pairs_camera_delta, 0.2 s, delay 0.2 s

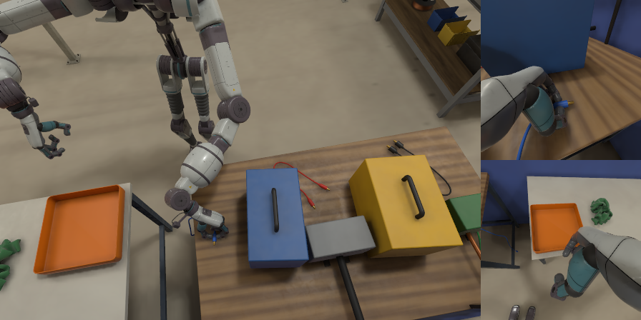R -701 -72 1064, 43 16 89, -31 95 -2, 30, tips 24 23 134, 24 93 136, 9 54 93. L -106 332 1129, 10 82 57, -99 11 1, 3, tips 24 -41 133, 27 -71 135, 9 -56 78. Base. Camera 1148, -6 -47 -88

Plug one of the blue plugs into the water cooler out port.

R: position x=+0 y=+0 z=+0 | L: position x=+0 y=+0 z=+0 rotation rx=+0.0 ry=+0.0 rz=+0.1 grip=-3 thumb thumb_x=+1 thumb_y=-10 thumb_z=-5 index index_x=+1 index_y=+9 index_z=-4 middle middle_x=+0 middle_y=+0 middle_z=+0
